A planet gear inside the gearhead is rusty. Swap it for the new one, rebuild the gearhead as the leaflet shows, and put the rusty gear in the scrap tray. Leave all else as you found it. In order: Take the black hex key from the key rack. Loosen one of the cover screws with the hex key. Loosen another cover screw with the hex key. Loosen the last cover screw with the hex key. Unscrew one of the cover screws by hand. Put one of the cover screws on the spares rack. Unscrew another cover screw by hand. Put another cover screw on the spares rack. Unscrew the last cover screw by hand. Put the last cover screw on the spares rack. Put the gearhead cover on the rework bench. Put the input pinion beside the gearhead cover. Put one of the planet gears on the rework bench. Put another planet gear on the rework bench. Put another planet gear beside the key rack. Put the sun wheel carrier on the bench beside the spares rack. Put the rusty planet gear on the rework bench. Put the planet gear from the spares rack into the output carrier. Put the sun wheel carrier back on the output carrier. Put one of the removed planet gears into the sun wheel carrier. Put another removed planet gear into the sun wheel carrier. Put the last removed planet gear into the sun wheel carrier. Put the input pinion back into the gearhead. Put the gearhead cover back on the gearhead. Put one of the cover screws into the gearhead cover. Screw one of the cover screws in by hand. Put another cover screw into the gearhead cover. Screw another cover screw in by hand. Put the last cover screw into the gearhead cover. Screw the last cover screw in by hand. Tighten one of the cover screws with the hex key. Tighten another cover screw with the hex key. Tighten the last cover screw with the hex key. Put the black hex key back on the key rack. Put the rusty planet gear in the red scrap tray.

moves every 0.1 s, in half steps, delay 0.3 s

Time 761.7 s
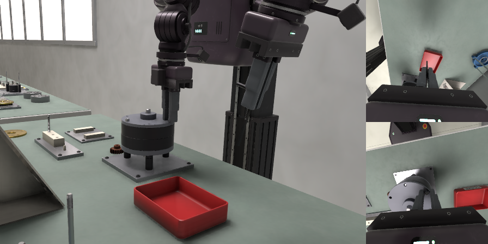C513 R494543440501600501557500418016e462433498 L526521370480597517434500425005e597446405

R500498503498390501500e500506497
R500500503498390501500e502502496
R500500503500390500500e505500496
R500498503500390500500e503504498
R500498503499390498500e500506497
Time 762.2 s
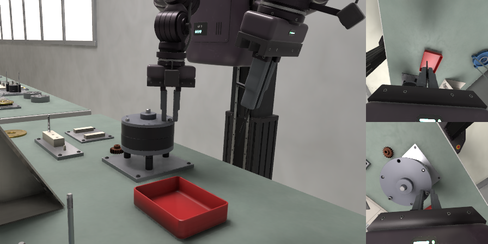C513 R493543440500600500600500509016e462434498 L526521370481597517434500425005e597446405

R500498503499392498500e503502498
R501500504500424500500
R501500504500468500500e503504495
hold
R500498503500500500495
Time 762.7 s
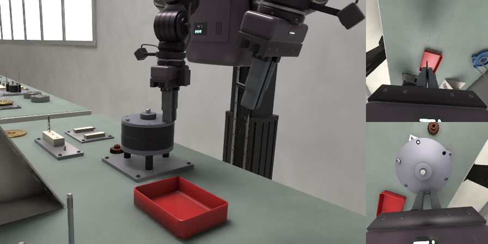C513 R493543440500600500536500593016e462433498 L526521370481597517434500425005e597446405

hold
R500498503500502500495
R500498503500502500504
R500498503500500500504
hold
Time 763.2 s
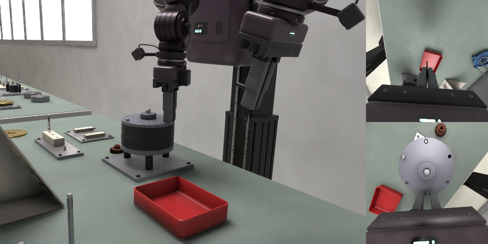C513 R494543440500600500529500596015e462433498 L526521370481597517434500425005e597446405

hold
R501498502498500501504
hold
hold
R501498502499546498500
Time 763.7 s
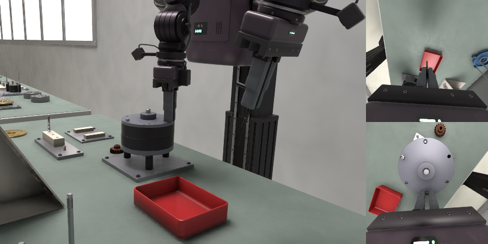C513 R494543440500600501529499596009e462433498 L526521370480597517434500425005e597446405

R501498502500594500500
R501498502500610500500
R500498500498610501500
R500498500498610501500
R500498500497610500500
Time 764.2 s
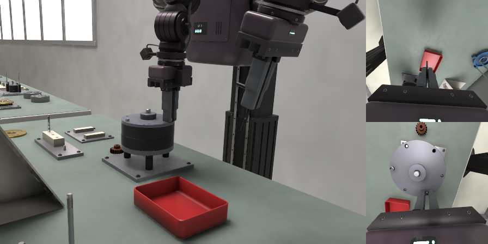C513 R494543440500600501568499573009e460437497 L526521370481597517434500425005e597446405

R500498500497610500500
R498498501500610500500
R498498501500610500500e498518497
R498498501498610501500e502506499
R498498501498610501500e505498496
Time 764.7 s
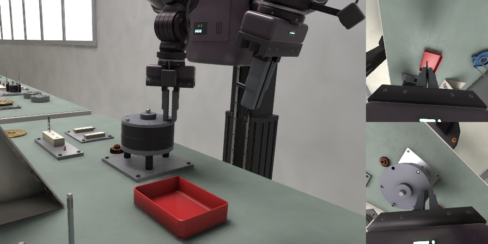C513 R494543440500600501598500478009e454446497 L526521370480597517434500425005e597446405

R498498501500612500500e505500496
R498498501500612500500e505500496
R498498501500610503500e506498498
R500498503500610503500e505502496
R500498503500604500500e502506496
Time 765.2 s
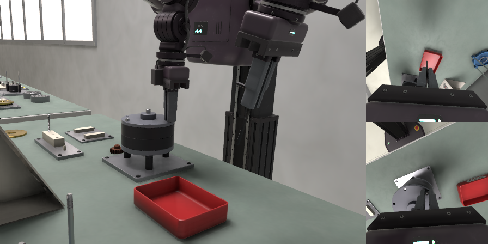C513 R494543440501600500529500404009e453449497 L526521370481597517434500425005e597446405

R500498503500578500500e503498498
R500498503500552500500
R501498502500540500500
R501498502500536500500
R501498502498536501500e506496498
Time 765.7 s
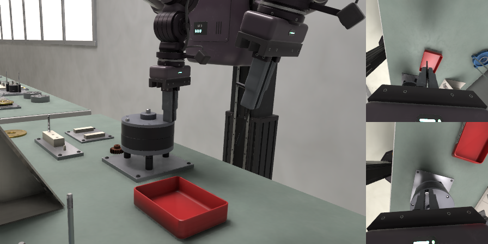C513 R494543441500600501445501417009e453449497 L526521370481597517434500425005e597446405

R500498503498536501500e507486499
R500498503500536500500
R500498503500536500500
R500498503500536500500e500506497
R500498503500536500500e506496498
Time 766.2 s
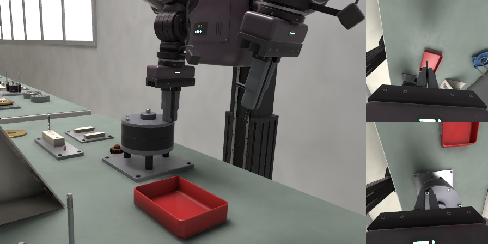C513 R494543441500600500419500441009e453449497 L526521370481597517434500425005e597446405

R500498503498536501500e507490497
R500498503498542501500
R500498503500568500500e500508497
R500498503500588500500e503502498
R500498503500566500500
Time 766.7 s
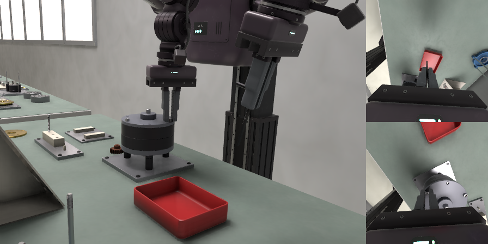C513 R494543440500600500404500472009e453449497 L526520370480597517434500425005e597446405

R500498503500532500500
R500498503500516500500
R500498503500512500500
R500498503498512501500
R500498503498512501500
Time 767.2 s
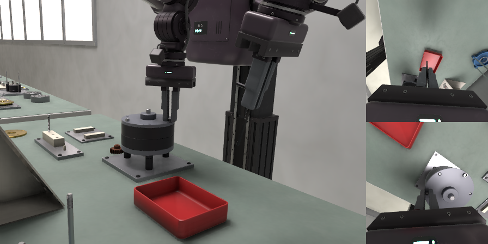C513 R494543440500600501403500523009e452450497 L526521370481597517434500425005e597446405

hold
hold
R501498504500500500515
R501498504500500500507
hold
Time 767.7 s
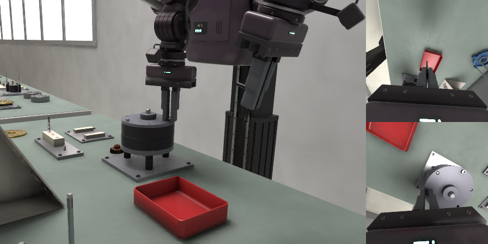C513 R494543440500600500406500533009e452451497 L526521370481597517434500425005e597446405

hold
R500498503500500500495
hold
R500500503500498500500
R501500504500484500496
R501498504499466498500e509486498
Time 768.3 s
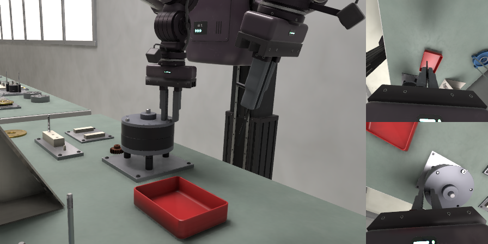C513 R494543440500600500406500533016e452451497 L526521370481597517434500425005e597446405

R500498503499434498500
R500498503500404500500
R501498504500392500500e520470497
R501498504500390500500
R500498503499390498500
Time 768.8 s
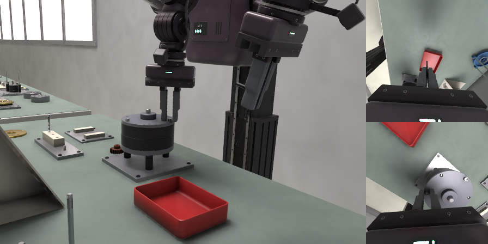C513 R494543440500600500400500505015e453448497 L526521370481597517434500425005e597446405

R500498503499392498500e524466498
R500498503500390500500
R501498504498390501500
R500500503499392498500
R500500503500390500500e512490498
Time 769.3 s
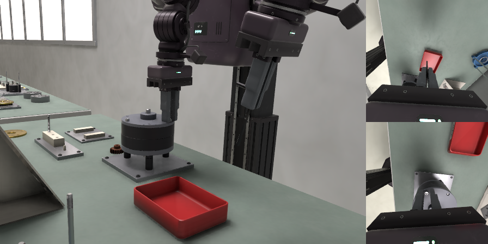C513 R494543440501600500445501417015e458439498 L526521370481597517434500425005e597446405

R500498503500390500500e505500496
R501498504499390498500e500504497
R500498503499390498500e499504498
R500498503500390500500e503504498
R501498504500392500500e505502496
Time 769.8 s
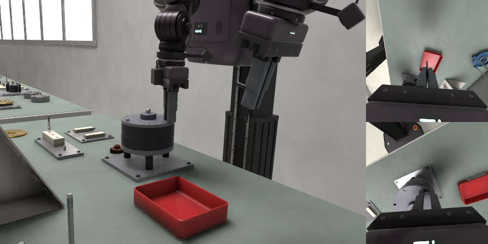C513 R493543440500600501545501411015e462434498 L526521370481597517434500425005e597446405

R502500503500390500500e503504498
R500500503499390498500e500504497
R500498503499390498500e503502498
R500498503500390500500e505500496
R501500504500390500500e503504498
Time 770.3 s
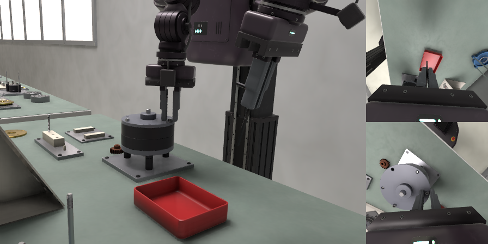C513 R493543440500600501600500494015e462434498 L526521370481597517434500425005e597446405

R500498503499392498500e500504497
R500498503499398498500e504500499
R500500503500436500500
hold
hold
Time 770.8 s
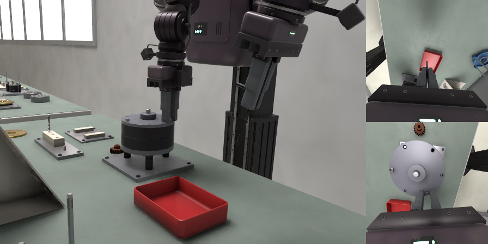C513 R494543440500600501555499583015e462433498 L526521370481597517434500425005e597446405

R500498503500500500495
hold
R501498504498500501495
hold
hold
R500498503500500500497
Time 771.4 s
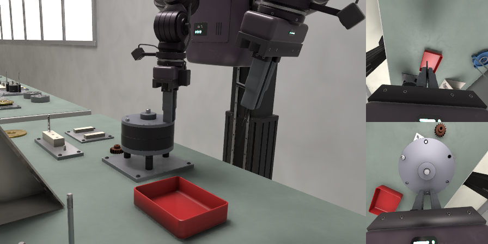C513 R493543440500600501529499596015e463433498 L526521370481597517434500425005e597446405

hold
hold
hold
R500498503499500498497
hold
R500498503500500500500
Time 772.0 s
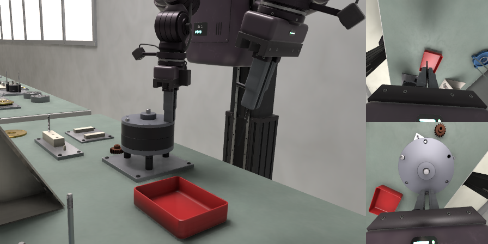C513 R494543440500600501529500596009e463433498 L526521370481597517434500425005e597446405

hold
R500498503500508500500
R501498502500546500500
R501498502500588500500
R500498500500608500500
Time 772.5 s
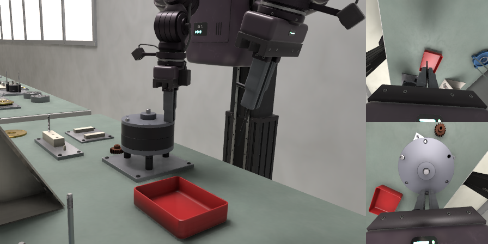C513 R494543440500600501529499596009e463433498 L526521370481597517434500425005e597446405

R498500501498606501500
R500498503500490500500
R500498503500446500504
hold
hold
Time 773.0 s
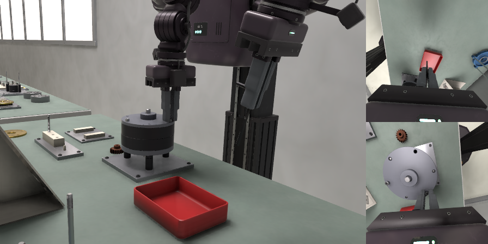C513 R494543440501600500586499551009e458439498 L526521370481597517434500425005e597446405

hold
R500498503500498500515
R500498503500500500509
R501500504500500500500
R501496504500500500496
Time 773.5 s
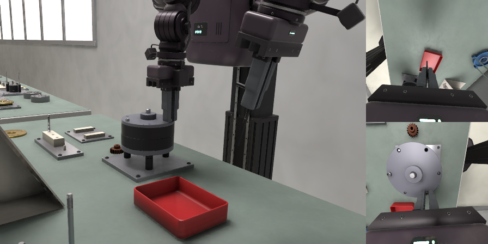C513 R494543440500600501572499569015e459438498 L526521370481597517434500425005e597446405

R501490504
hold
R500496503
hold
hold
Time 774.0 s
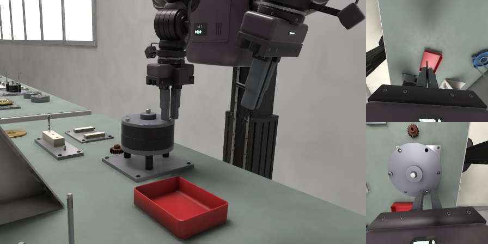C513 R494542440500600501572499569020e459437498 L526521370481597517434500425005e597446405

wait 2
R501480504500500500504
R498462507
R481456515498504501500
R460460527500510500500
R439472536499514498500
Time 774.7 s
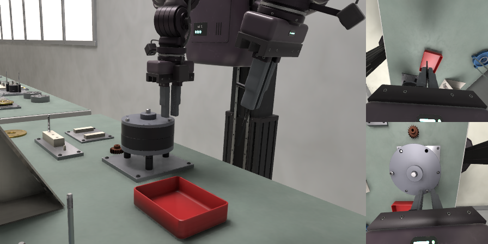C513 R494539440500600501572499569020e459436498 L526521370481597517434500425005e597446405

R426488542499516498500
R420494544500516500500
R418494542500516503503
R423498541500516503500e466492547
R423504541500514500500
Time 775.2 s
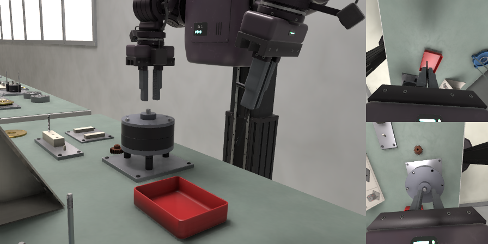C513 R481532447501600500579499562024e449431509 L526521370480597517434500425005e597446405

R422506540500512500500
R420506541500512500495
R419508539500514500500
R419508539500514500500
R420508541500512500500
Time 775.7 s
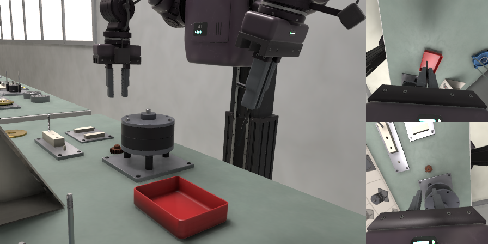C513 R457533458500600500587500549027e439430523 L526521370480597517434500425005e597446405

R422508540500512500500
R422508540501512502500e478520536
R420508541501512502500e473534537
R420510541500512500500e473536537
R422510540500512500500
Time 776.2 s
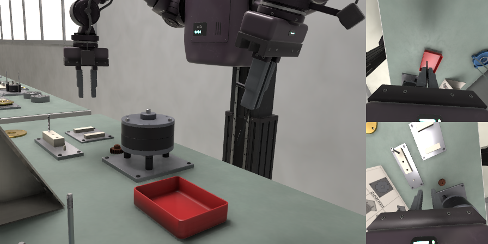C513 R434535468501600500592500538022e432432536 L526521370481597517434500425005e597446405

R424514540497514500500e483528534
R428520542494514499500e481538543
R431528548490512498500
R437532546490512498500e485544548
R458530531493508498500
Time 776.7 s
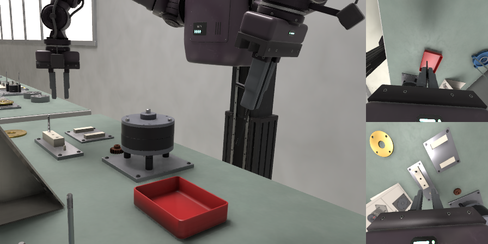C513 R412539479501600499596499526022e425440547 L526521370481597517434500425005e597446405

R483528514496504498500
R497526502
R503524500
R504518499
R503512500
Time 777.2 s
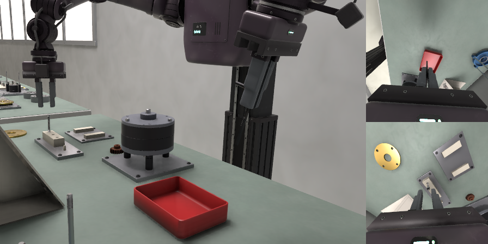C513 R401546486503600492598498519022e422449558 L526520371481597517434500425005e597446405

R502506503
R501502504
hold
hold
R501498502500500503503
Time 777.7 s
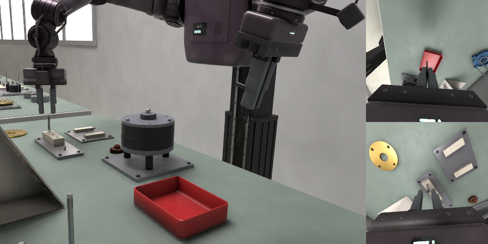C513 R401551486503600492598499519022e421451557 L526521370481597517434500425005e597446405

R504500505498500504500
R507502505498500507497
R507504505
R504506502
R501508502
R500508500
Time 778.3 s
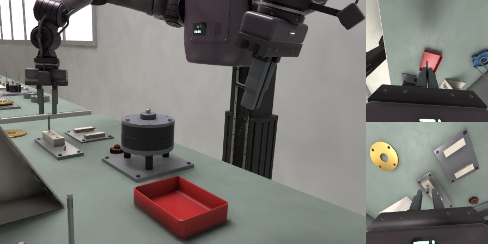C513 R402552486500600492598502519025e421451558 L526521370481597517434500425005e597446405

hold
R501500504
hold
hold
R500500503500502500503
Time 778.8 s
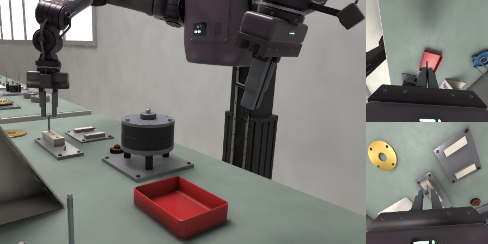C513 R402554486499600492598502519019e421452557 L526521370481597517434500425005e597446405

hold
hold
R501498502500498500481
hold
hold
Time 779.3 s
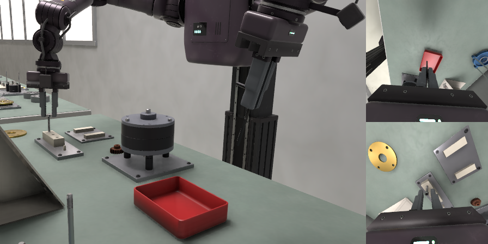C513 R402554486499600492598502518019e421452558 L526521370481597517434500425005e597446405

R500500503
hold
hold
hold
hold
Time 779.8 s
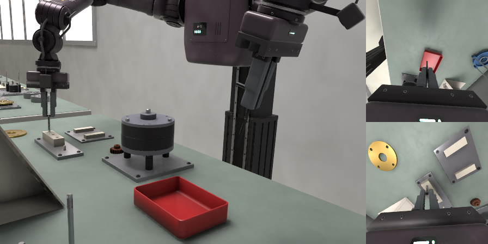C513 R402554486499600492598502519009e421452557 L526521370481597517434500425005e597446405

R501498502501502502500
R500494500506502501500
R499492498507500499500
R500488497509500498500
R502484499507500499500
R503480500506500501500
R501476502
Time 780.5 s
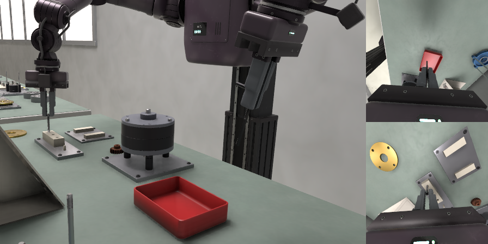C513 R402553485499600495598502518008e421452554 L526521370481597517434500425005e597446405

R501472502
R507466502500498500500
R516458497500494500500
R532444492500488500500
R546432487500484500500
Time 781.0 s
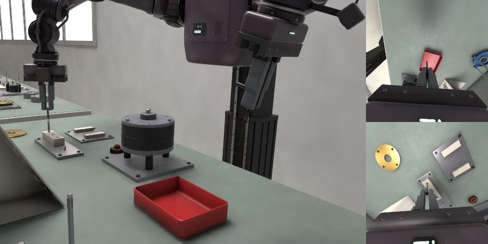C513 R402548485499600500598501518008e422449552 L526521370481597517434500425005e597446405

R554434485502482499500
R559444484502478499500
R569460481500472500500
R577476477500470500500e516468475
R581482476500468500500e521460465
